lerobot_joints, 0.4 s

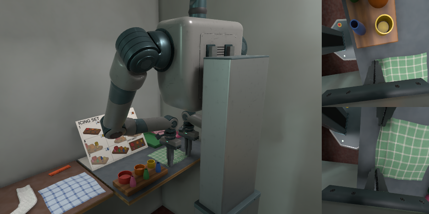R joints -10 12 -3 112 11 -101 92, 369 -286 13, 1 0 -100, 100 9 1, 6. L joints 41 1 -97 89 41 -84 10, 350 -121 13, 0 0 -100, 99 10 0, 2. Torso joints 941. Base. Camera -494 591 658, 76 -59 -26, -61 -79 -2
{"right_j1.pos": -9.7, "right_j2.pos": 11.6, "right_j3.pos": -3.5, "right_j4.pos": 112.2, "right_j5.pos": 10.7, "right_j6.pos": -101.0, "right_j7.pos": 92.2, "right_grip.pos": 5, "left_j1.pos": 41.3, "left_j2.pos": 0.7, "left_j3.pos": -97.1, "left_j4.pos": 89.0, "left_j5.pos": 40.8, "left_j6.pos": -84.0, "left_j7.pos": 10.0, "left_grip.pos": 2, "t1.pos": 941.4, "forward.pos": 0.0, "left.pos": 0.0, "turn_left.pos": 0.0}

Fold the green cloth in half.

{"right_j1.pos": -10.4, "right_j2.pos": 11.7, "right_j3.pos": -2.8, "right_j4.pos": 114.8, "right_j5.pos": 11.4, "right_j6.pos": -101.5, "right_j7.pos": 92.1, "right_grip.pos": 6, "left_j1.pos": 42.0, "left_j2.pos": 1.0, "left_j3.pos": -97.0, "left_j4.pos": 91.5, "left_j5.pos": 40.2, "left_j6.pos": -85.9, "left_j7.pos": 11.4, "left_grip.pos": 0, "t1.pos": 941.0, "forward.pos": 0.0, "left.pos": 0.0, "turn_left.pos": 0.0}
